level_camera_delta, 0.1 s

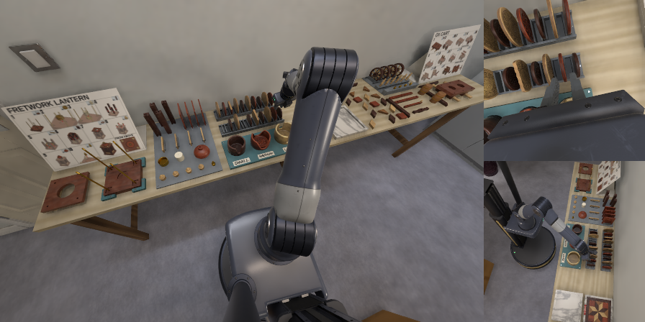R 192 558 698, -8 90 44, 92 -10 37, 24. Base. Head -12 57. Camera 1486, 0 84 54, 100 0 0

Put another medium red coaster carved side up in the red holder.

R500512508494506508500 B500500500
